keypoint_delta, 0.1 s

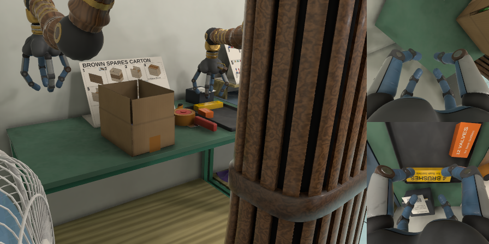R 139 403 1613, -2 100 8, -97 -4 23, 96, tips 0 -58 179, 59 0 179, 0 58 179, -58 0 179. L -483 262 1129, -3 100 6, 83 -1 55, 50, tips 0 35 179, 35 0 179, 0 -35 179, -35 0 179. Base. Camera 1296, 0 33 94, 100 -1 0

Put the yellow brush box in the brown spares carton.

R500521500495499501504500499t500502499i496500499m500496499r504500499 L500500500504500502496500497i500500500m500500500r500500500 B500500500
